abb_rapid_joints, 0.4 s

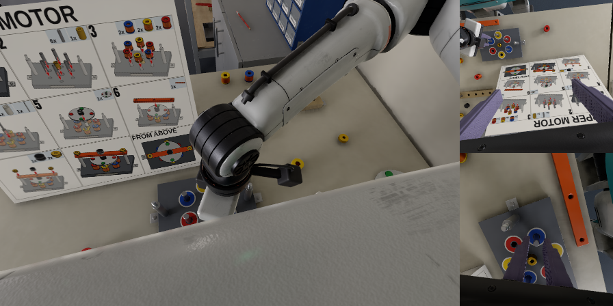R joints 95 17 -107 130 84 -75 54, 255 -40 66, 0 0 -100, -86 50 0, 24. L joints 142 32 -101 78 -49 115 -128, 397 190 478, 0 0 -100, 0 100 0, 128. Torso joints 409. Base. Head -14 60. Camera 135 -16 511, 49 -12 -87, -24 -97 0
T_ROB_R: MoveAbsJ [95.4,17.0,-107.1,130.4,83.7,-74.9,53.6], vmax, fine, tool0;
T_ROB_R: g_MoveTo 24.5;
T_ROB_L: MoveAbsJ [142.4,32.0,-100.9,78.3,-48.6,115.2,-128.4], vmax, fine, tool0;
T_ROB_L: g_MoveTo 128.0;
Set_torso [408.6];
Set_base [0.0,0.0,0.0];
Set_head [-13.6,60.0];

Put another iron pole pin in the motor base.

T_ROB_R: MoveAbsJ [97.3,26.1,-105.3,121.0,89.4,-76.3,34.4], vmax, fine, tool0;
T_ROB_R: g_MoveTo 28.5;
T_ROB_L: MoveAbsJ [142.4,32.1,-100.9,78.4,-48.6,115.2,-128.4], vmax, fine, tool0;
